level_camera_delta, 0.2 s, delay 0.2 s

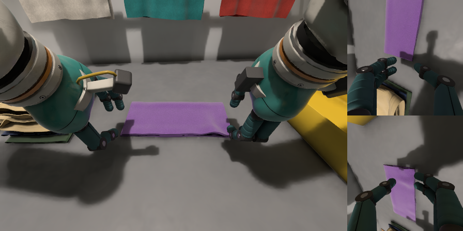R 123 188 210, -1 88 47, -4 47 -88, 38, tips 0 -28 146, 12 27 147, -12 27 147. L -116 190 202, 10 85 53, 8 52 -85, 36, tips 0 27 145, 12 -26 147, -12 -26 147. Base. Head -5 42. Camera 1040, 0 67 74, 100 0 0

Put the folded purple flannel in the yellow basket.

R499473500491519512507t500497500i500504500m500504500 L483471494493493492510t500505500i500495500m500495500 B500500500
